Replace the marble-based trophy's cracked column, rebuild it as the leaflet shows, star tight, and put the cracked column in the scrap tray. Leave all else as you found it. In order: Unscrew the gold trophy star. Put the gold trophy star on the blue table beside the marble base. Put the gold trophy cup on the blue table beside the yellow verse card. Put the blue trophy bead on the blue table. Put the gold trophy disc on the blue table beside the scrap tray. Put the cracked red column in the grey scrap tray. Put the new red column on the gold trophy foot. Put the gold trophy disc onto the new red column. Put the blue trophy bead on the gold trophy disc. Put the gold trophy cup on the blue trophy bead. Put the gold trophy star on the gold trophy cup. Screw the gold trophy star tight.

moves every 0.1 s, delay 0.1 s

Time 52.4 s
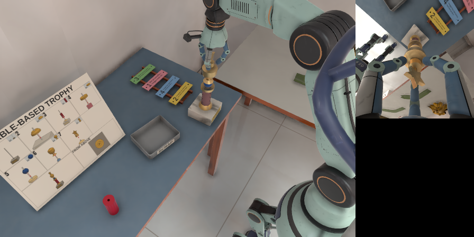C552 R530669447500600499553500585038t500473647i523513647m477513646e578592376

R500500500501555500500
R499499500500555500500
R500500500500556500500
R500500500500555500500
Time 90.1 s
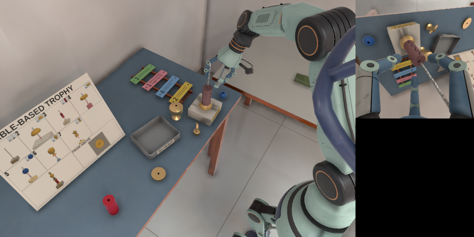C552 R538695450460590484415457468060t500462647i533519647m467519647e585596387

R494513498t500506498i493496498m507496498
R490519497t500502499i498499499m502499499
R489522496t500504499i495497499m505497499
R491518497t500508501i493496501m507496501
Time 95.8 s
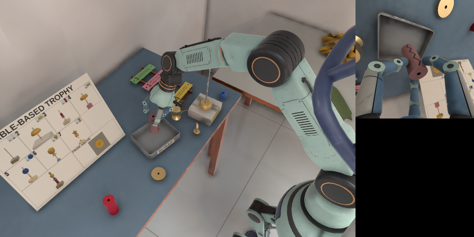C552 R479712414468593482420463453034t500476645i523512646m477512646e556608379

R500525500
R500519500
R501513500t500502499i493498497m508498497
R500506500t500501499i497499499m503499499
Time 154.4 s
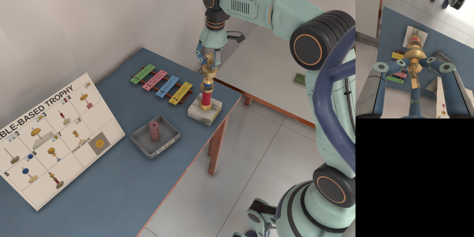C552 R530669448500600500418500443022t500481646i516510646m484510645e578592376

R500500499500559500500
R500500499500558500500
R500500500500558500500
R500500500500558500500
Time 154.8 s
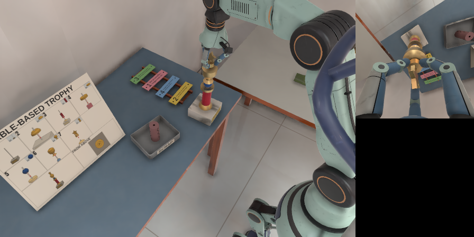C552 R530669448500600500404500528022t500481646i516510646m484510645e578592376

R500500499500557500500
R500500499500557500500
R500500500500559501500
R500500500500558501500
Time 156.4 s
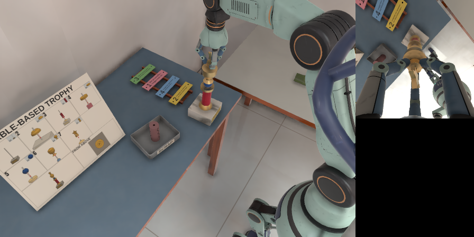C552 R530669448499600500580501440022t500481646i516510646m484510645e578592376

hold
Rt500514493m514491493
R500500500500500500500
hold
Rt500511495i487493493m511493494
Rt500504498i496497498m504497498
Rt500499500i501500500m499500500
Rt500497500i503501500m497501500
Rt500495500i504503500m496502500
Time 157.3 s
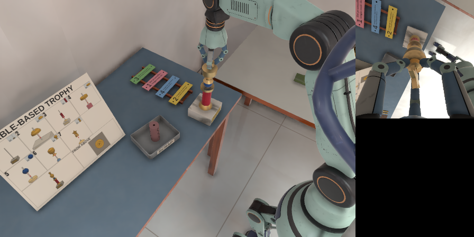C552 R530669448500600500573500432025t500479646i518511646m483511646e578592376

Rt500494500i505503500m494503500
hold
hold
R500500500500496500500
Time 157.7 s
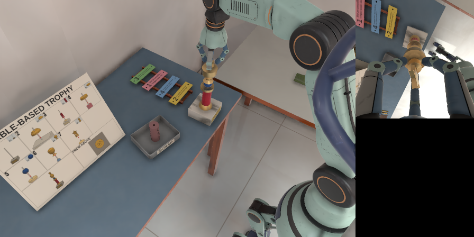C552 R530669448500600500573500432037t500473646i522513646m477513646e578592376

R500500500500475500500
R500500500500453500500
R500500500500443500500
R500500500500442500500
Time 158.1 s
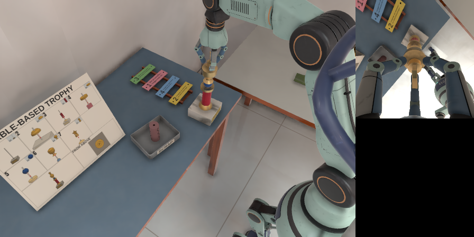C552 R530669448500600500596500473038t500473646i523514646m477514646e578592376

R500500500500441500500
R500500500500441500500
R500500500500441500500
R500500500499441500500
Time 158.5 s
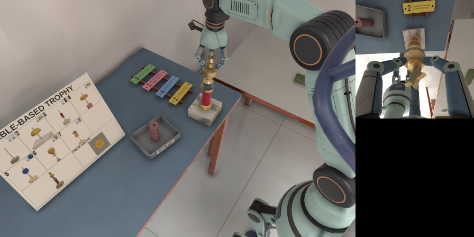C552 R530669448500600500581500559038t500473646i523514646m477514646e578592376

R500500500499442500500
R500500500500442500500
R500500500500441500500
R500500500500441500500
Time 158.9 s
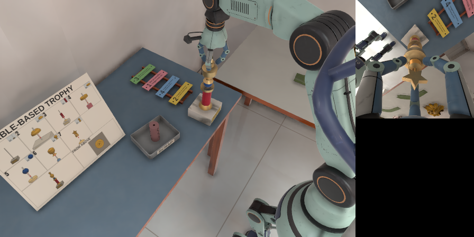C552 R530669447500600500506500600038t500473646i523514646m477514646e578592376

R500500500500441500500
R500500500500441500500
R500500500500442500500
R500500500500442500500
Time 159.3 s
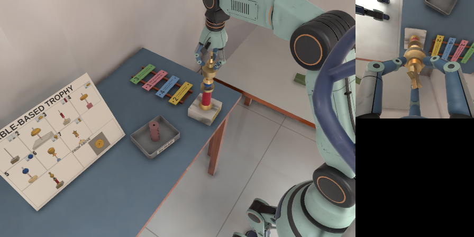C552 R530669447500600500425500566038t500473646i523514646m477514646e578592376

R500500500500442500500
R500500500500441499500
R500500500500442499500
R500500500500441500500
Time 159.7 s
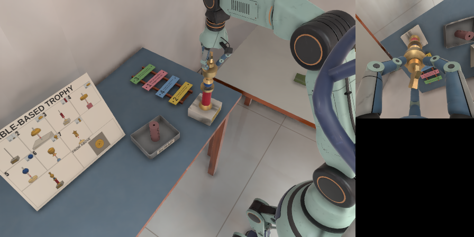C552 R530669447500600500401500483038t500473646i523514646m477514646e578592376

R500500500500442500500
R500500500500441500500
R500500500500441500500
R500500500500442500500
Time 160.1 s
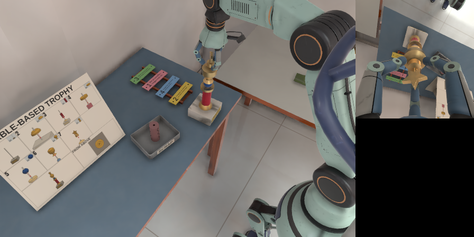C552 R530669448500600500442500418038t500473646i523514646m477514646e578592376

R500500500500441500500
R500500500500446500500t500505500i496497500m504498500
R500500500500466500500t500511500i491494500m509495500
R500500500500488500500
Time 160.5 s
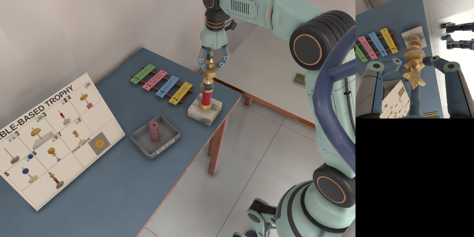C552 R530669448500600500530500405034t500475646i521513646m478513646e578592376

Rt500502499i497498499m503498499
Rt500505497i493496496m506496497
Rt500510494i487492492m512492493
R500500500500504500500t500513494i485491491m514491492
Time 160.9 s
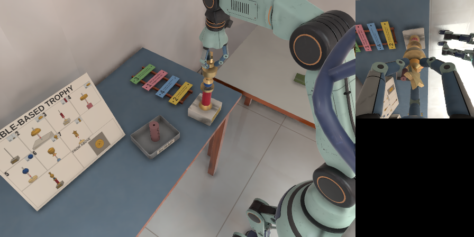C552 R530669448500600500535500406023t500480646i517510646m483510646e578592376

R500499500500525500500
R500499500500547500500t500507497i491495496m508495496
R500499500500556500500t500508496i490495495m509494495
R500499500500558500500t500510496i488494494m510493494
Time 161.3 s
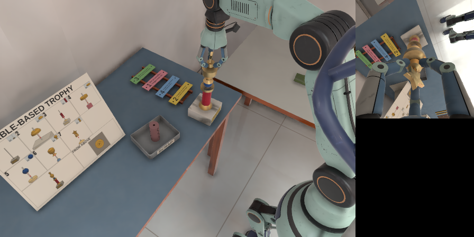C552 R530669448500600500476500403023t500480646i517509646m483510645e578592376

R500500500500559500500t500511495i486492493m512492493
R500500500500559500500t500512495i486492492m513491493
R500499500500559500500
R500500500500558500500
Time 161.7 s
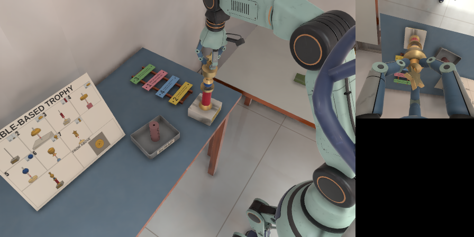C552 R530669448500600500409500458022t500481646i516509645m484510645e578592376

R500500500500559500500
R500499500500558500500
R500499500499558500500
R500500500499559500500
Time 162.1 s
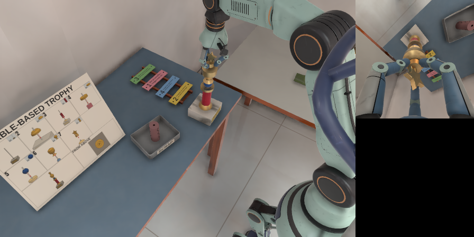C552 R530669447500600500410500544022t500481646i516509645m484510645e578592376

R500500500500558500500
R500499500500558500500
R501499500500558500500
R500499500500559500500
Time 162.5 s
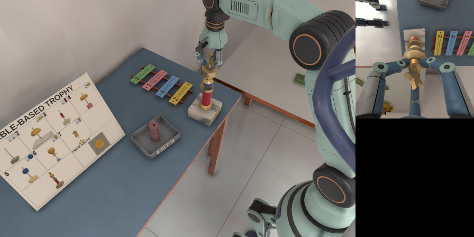C552 R530670448500600500477500597022t500481646i516509645m484510645e578592377

R500499500500560500500
R500500500500559500500
R500500500500559500500
R500499499500558500500m512490493
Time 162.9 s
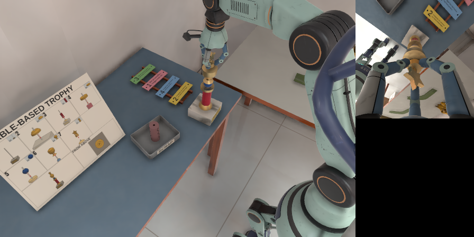C552 R530670448500600499562501578022t500481646i516509645m484510645e578592377

R500499499500559500500
R500499500500558500500
R500499500500559500500
R500499499500558499500
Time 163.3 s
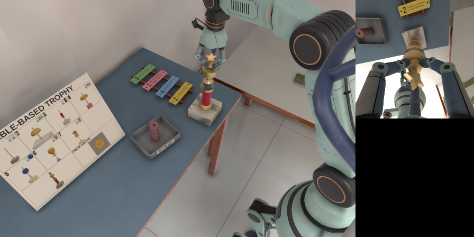C552 R530670448499600499600501500022t500481646i516509645m483510645e578592377

R500499499500558499500
R500499500501554500500
R500499500501534500500
hold
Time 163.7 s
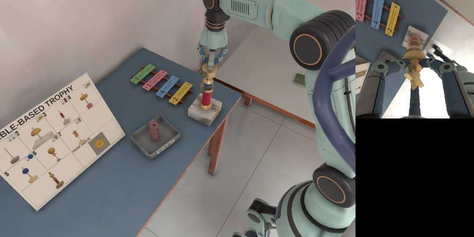C552 R530670448500600500574500433022t500481646i516509645m483510645e578592376

Rt500509495i489493494m510491494
Rt500507497i492494496m507493496
Rt500505498i494495497m506495497
Rt500502499i498499499m502498499
Rt500499500i501501500m499501500
Rt500497500i502502500m498502500
Rt500496500i503502500m497502500
